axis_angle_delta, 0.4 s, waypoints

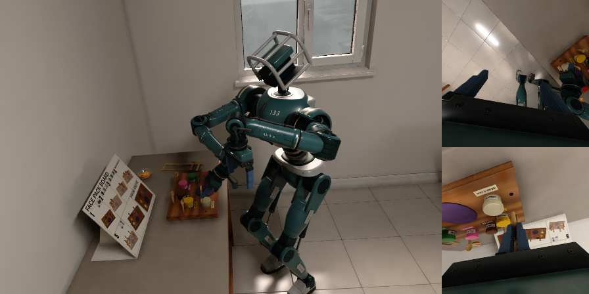R 493 11 116, 56 -32 -76, 55 83 6, 8. L 469 300 351, 0 0 -100, 0 -100 0, 110. Base. Camera 990 1153 1017, -42 -78 -47, -85 51 -9

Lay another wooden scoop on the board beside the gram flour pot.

right position: -0.4 1.4 -4.1; rotation: -0.66 0.53 0.53 3.8; gripper: 0.0
left position: 0.0 0.0 0.0
base: 0.0 0.0 0.0
